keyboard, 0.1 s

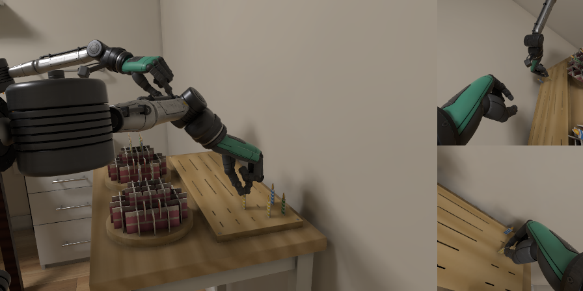R 51 308 720, 8 100 2, 97 -9 23, 0, tips 15 40 124, 16 53 126, 7 44 73, -10 40 65, -21 39 59. L -136 137 929, 60 80 -3, -64 51 57, 4, tips 15 -33 124, 16 -61 126, 6 -44 74, -10 -40 66, -21 -39 59. Base. Camera 355, 0 28 96, 100 1 0

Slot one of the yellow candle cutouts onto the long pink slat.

R> r3 middle 0 0 -2
